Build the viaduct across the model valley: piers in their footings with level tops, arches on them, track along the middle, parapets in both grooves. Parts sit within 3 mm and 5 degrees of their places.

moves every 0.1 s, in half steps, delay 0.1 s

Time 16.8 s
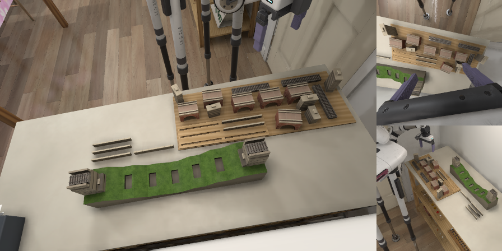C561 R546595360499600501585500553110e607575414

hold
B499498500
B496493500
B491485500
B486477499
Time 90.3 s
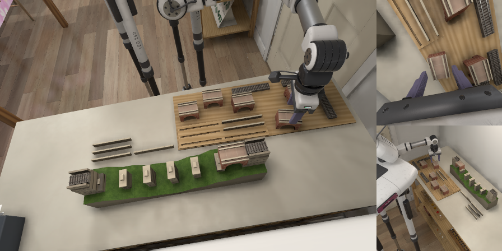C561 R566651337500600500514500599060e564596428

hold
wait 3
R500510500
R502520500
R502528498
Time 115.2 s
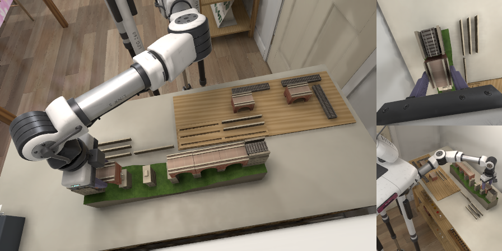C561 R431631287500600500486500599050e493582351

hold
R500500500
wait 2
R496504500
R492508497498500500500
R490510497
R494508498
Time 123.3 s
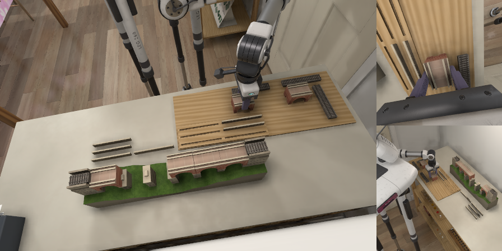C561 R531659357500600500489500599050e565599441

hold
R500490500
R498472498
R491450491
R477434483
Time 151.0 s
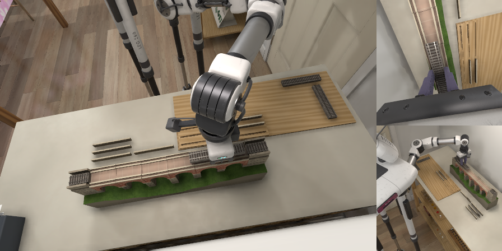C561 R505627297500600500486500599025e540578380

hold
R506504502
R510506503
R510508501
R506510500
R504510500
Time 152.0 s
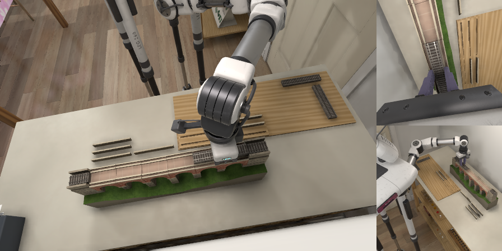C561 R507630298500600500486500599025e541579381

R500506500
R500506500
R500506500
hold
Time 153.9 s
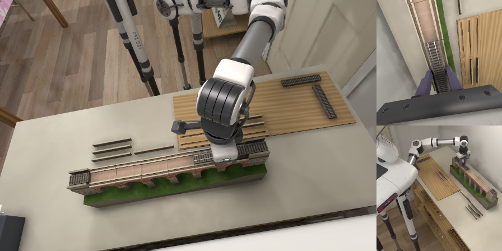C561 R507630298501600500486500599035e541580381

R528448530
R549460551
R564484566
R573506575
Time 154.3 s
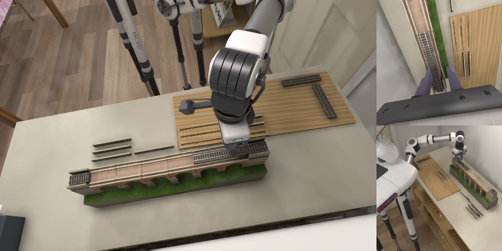C561 R514621305501600500486500599035e544575387

R575520577
R573530575502502500500
R572536573
R572540573
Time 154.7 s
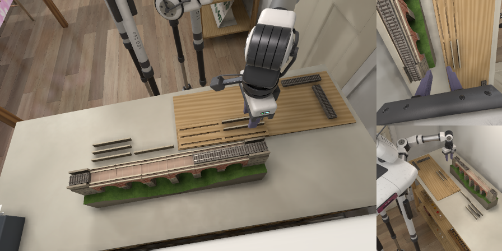C561 R530625321500600500487500599035e554577405

R572542573
R572542573500502500500
R570542573
R570540573
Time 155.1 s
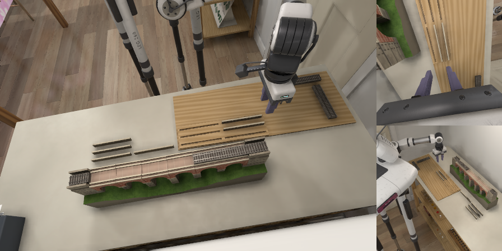C561 R545634336500600500488500599035e561582423

R570540573
R572542573
R572542573502502500500
R572542573
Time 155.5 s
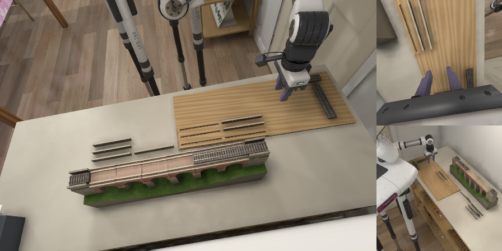C561 R560643351500600500488500599035e563588440

R570540573
R570542573
R570542573
R568538568
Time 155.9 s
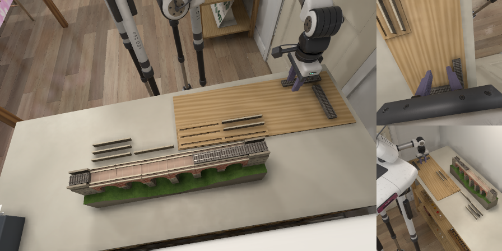C561 R575652367500600500489500599035e562594455

R560534562500502500500
R547528549
R534520536
R523512521
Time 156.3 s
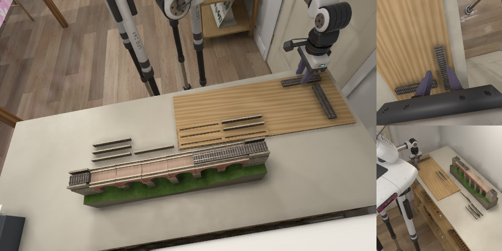C561 R586658378499600500490500599035e560598465

R513506511
R506504504
hold
hold
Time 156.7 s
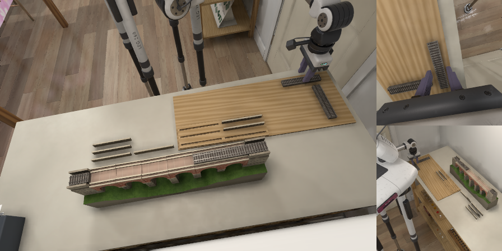C561 R589660381499600500490500599035e560599466

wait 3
R500510500500498500500
R498520500
R498524500500498500500
R500520500
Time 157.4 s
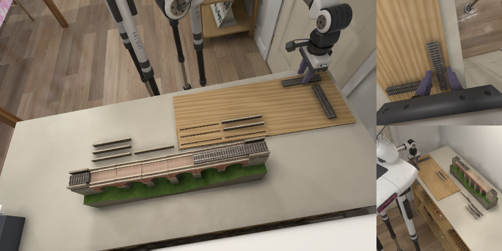C561 R589662381500600500489500599035e560600467

R500512500
R500508500
hold
hold
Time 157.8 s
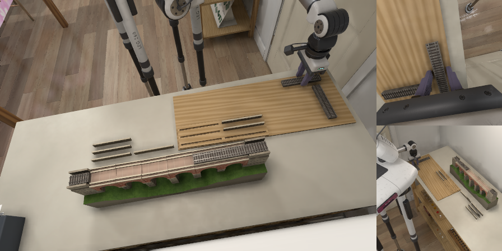C561 R589665381500600500488500599035e560602467

R500502500
hold
R500500500
hold
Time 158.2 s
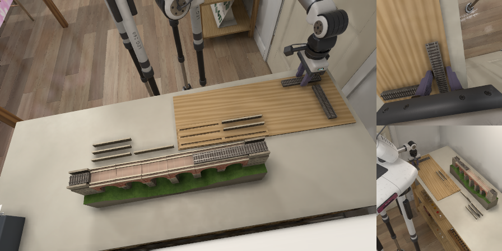C561 R589665381500600500488500599035e560602467

hold
hold
R500500500500500500495
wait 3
R500500500500500500495
hold
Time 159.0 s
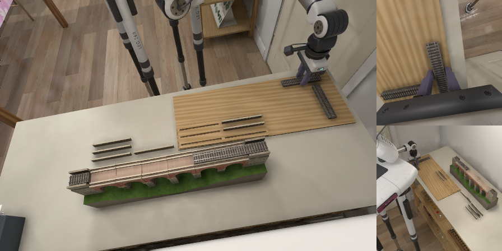C561 R589665381500600500488500599030e560602467

R500500500500500500495
hold
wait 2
R498490500
R496472498
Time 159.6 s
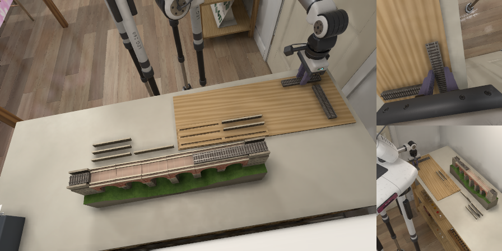C561 R589665381500600500488500599025e560602467

R483456489
R461444476
R440446462
R425454453
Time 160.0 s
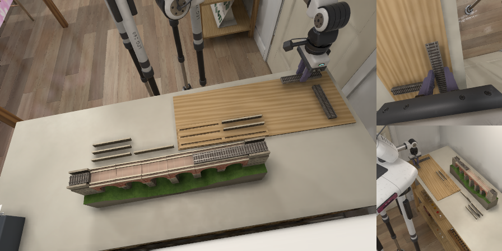C561 R585657378500600500488500599025e560597466

R415466447
R409472442
R409476442
R409478442
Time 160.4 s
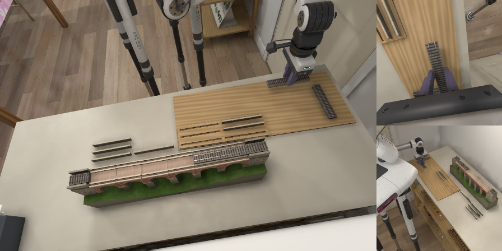C561 R568649368500600500488500599025e561592458

R409480442
R409480442
R409478442
R409478442500498500500
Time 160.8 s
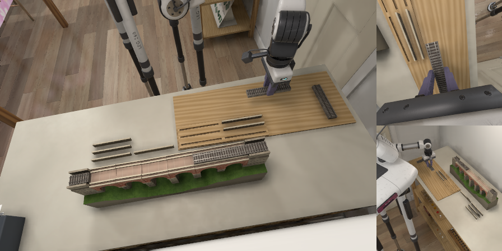C561 R551645357500600500488500599025e563588445

R408478442
R409478442
R409478442
R409478442498500502500
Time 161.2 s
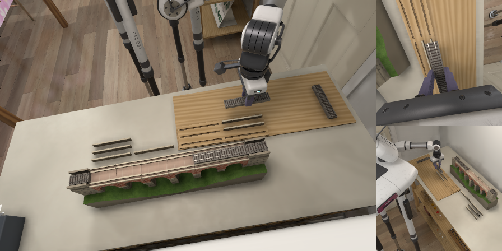C561 R531640345500600501487499599025e562583428

R408478442
R409478442
R409478444
R409480444
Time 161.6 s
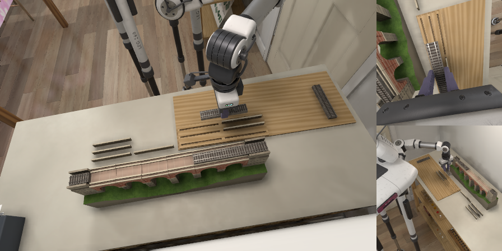C561 R512636333500600500487500599025e556578409

R409478442
R409478442
R409478444
R409478444
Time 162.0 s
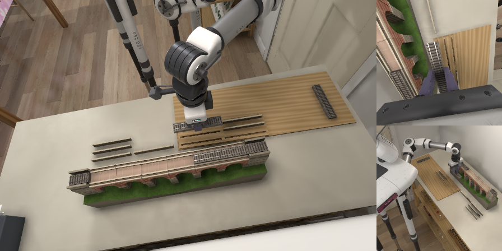C561 R490631320500600501487499599025e546575391

R409478442
R409478442
R409478442
R409478444498498502500
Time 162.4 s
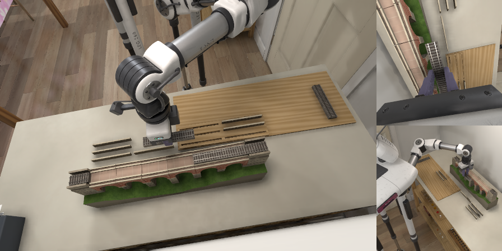C561 R471626308500600501487499599025e532573375

R407480444
R409482442
R415490447
R425504453
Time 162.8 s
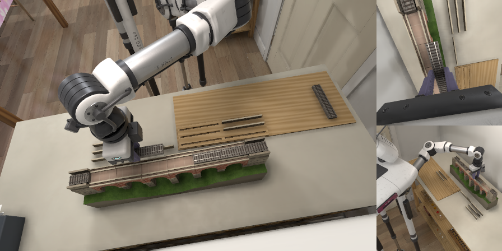C561 R454622298500600501486499599025e513573362

R446516465
R469524478
R489524491
R498516498
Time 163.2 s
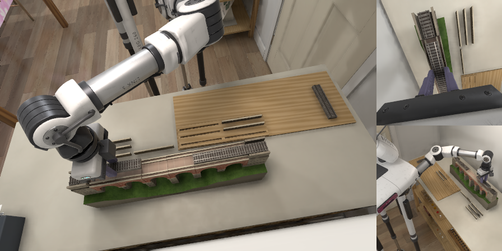C561 R440624289500600500486500599025e500576355

R500508498
R500504500
R500502500
hold
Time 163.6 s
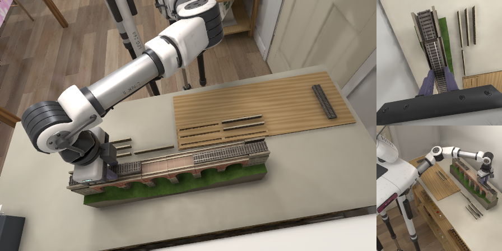C561 R439627288500600500486500599025e500577355

hold
hold
R496504500
R492506497502500498500
R492508497
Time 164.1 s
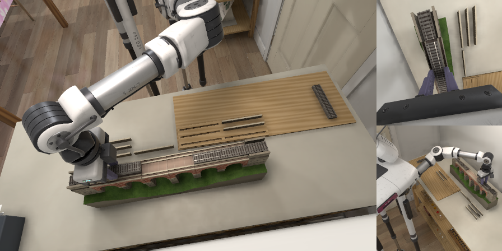C561 R439627288500600500486500599025e500577355

R496508498
R498508498
R498508500
R500508500
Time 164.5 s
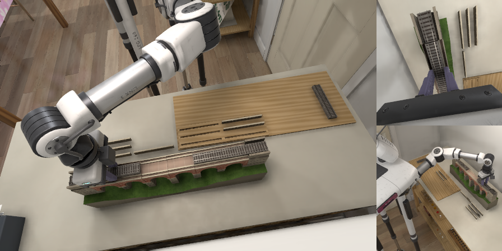C561 R438629288501600501486499599025e498578354

R500506500
R500506500
R500506500
R500506500
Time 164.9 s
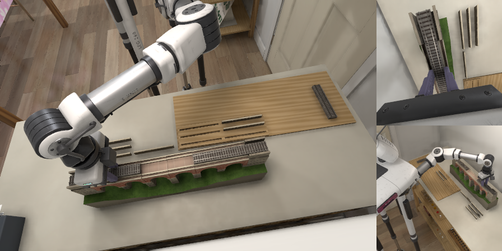C561 R438631288501600501486499599025e499579354

R500504500
R500504500
hold
R500502500
hold
hold
R500502500500500500514
R500502500500500500510
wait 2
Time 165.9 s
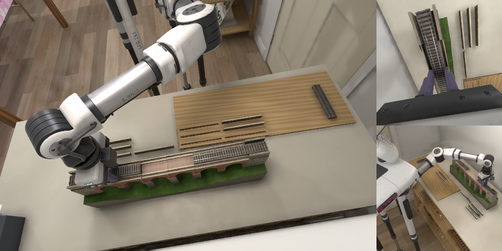C561 R438631288501600500486500599031e499579354

R502488500
R502470502500498500500
R515452509500494500500
R539444519500490500500
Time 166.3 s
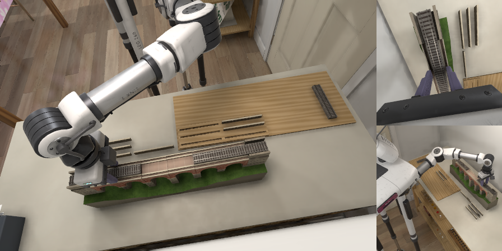C561 R438629288501600501486500599035e499578354

R568452528500482500500
R588470538500476500500
R602490543500474500500
R603506543500472500500e591504550
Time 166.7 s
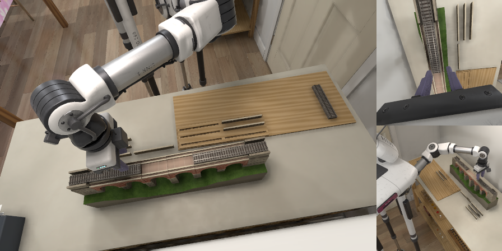C561 R451619293501600500474500597035e510572361

R603516543502472500500e589520550
R601520543502472500500e583518553
R602520543500472500500e576508561
R601520545500472500500e572506567
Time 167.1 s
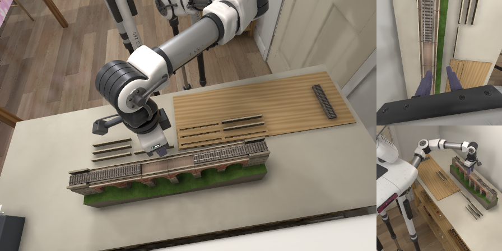C561 R473621302500600500455500589035e529573372

R601520545502474500500
R602522543502474500500
R602522543500472500500
R602520543500472498500
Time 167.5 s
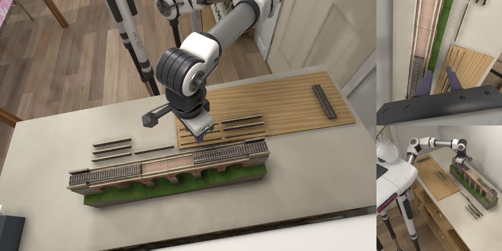C561 R494626311500600500438500579035e543575387

R601520545502472498500
R602522543502474500500
R602522543500474500500
R602520543500472500500
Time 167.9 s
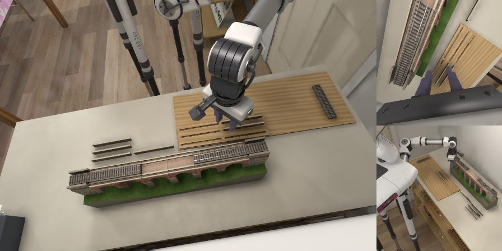C561 R515630320500600501424500565035e553577402

R601520545500472500500
R601520545500472500500
R602520543500472500500
R602520543500472500500
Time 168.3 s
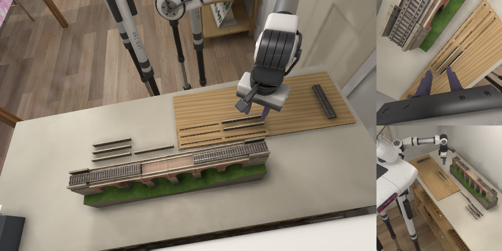C561 R537634329500600500412500548035e559579417

R602522543500474498500
R602520543500474498500
R602520543500472500500
R601520545500472500500
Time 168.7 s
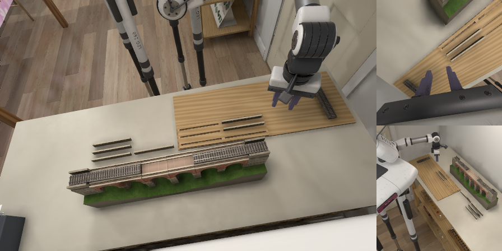C561 R558639338500600500404500530035e561582428

R601522545500474500500
R602522543500474500500
R600528542500472500500
R598536542500474498500
